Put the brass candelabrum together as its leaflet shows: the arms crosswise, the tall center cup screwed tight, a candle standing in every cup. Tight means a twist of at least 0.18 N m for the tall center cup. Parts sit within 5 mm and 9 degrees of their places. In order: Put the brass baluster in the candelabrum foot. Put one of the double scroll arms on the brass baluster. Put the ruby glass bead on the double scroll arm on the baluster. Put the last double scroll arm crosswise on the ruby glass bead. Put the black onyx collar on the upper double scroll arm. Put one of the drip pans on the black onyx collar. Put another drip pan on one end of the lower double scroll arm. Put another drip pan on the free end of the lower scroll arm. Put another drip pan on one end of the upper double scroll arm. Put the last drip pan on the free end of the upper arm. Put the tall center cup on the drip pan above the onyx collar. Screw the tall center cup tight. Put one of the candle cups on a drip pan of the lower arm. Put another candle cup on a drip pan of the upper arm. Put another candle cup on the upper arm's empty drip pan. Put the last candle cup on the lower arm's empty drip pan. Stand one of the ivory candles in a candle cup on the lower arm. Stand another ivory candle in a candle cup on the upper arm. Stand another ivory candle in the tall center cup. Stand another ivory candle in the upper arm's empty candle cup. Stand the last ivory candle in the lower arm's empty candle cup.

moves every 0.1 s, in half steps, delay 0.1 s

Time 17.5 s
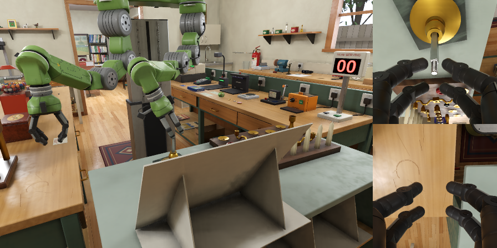C520 R386573428500600501589500546029t518477647i518522647m482522647r482478647e410534497 L489578450541591512471500596017t518516646i518483645m482485646r482515645e489521516

L540496516498494506500i500494501r500507501
L568490525498488511500m500495500
L591486534496484512500
L604488540495482514500
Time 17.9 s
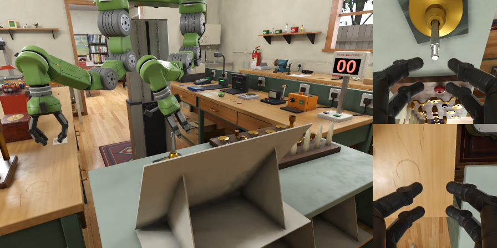C520 R386573427500600501589499546029t518477647i518522647m482522647r482478647e410534497 L496577452536592513467500594031t518524647i518477647m482477647r482523647e494523519

L608492540495482514500
L606496539494482513500
L606500537494482513500
L606506537494482513500
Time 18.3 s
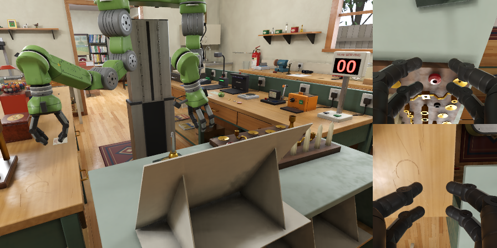C520 R386573428500600501589500546029t518477647i518522647m482522647r482478647e410534497 L518575460525596512455500589032t518524647i518476647m482476647r482524647e507526529

L606512539494480513500
L605520541491480513500
L605528541492482512500
L604534540490482510500
